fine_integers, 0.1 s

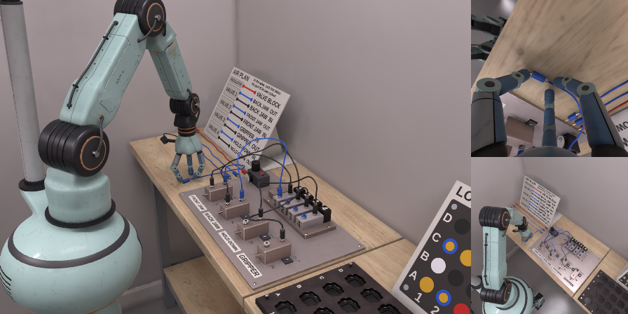R 410 199 19, 3 0 -100, 100 5 3, 33, tips 0 -43 146, 13 8 147, -13 7 147. Camera -279 -1015 755, 53 73 -44, 81 -59 -2
40954,19933,1856,21512,22651,281,3297,0,-4328,14628,1305,815,14659,-1283,734,14650

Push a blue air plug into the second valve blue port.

40940,19937,1416,21510,22651,276,3315,0,-4332,14623,1271,813,14656,-1299,731,14648
